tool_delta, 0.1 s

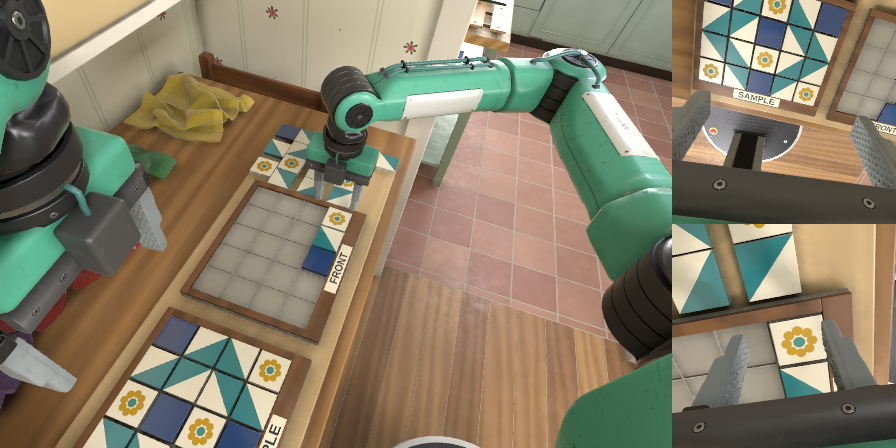R 51 528 483, 1 100 0, 95 -1 -33, 57. L -148 280 138, 0 100 0, 25 0 97, 110. Base. Camera 1435, 7 78 62, 100 -9 0

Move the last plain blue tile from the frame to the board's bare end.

R452504499500500500500 L500500500500500500500 B500500500
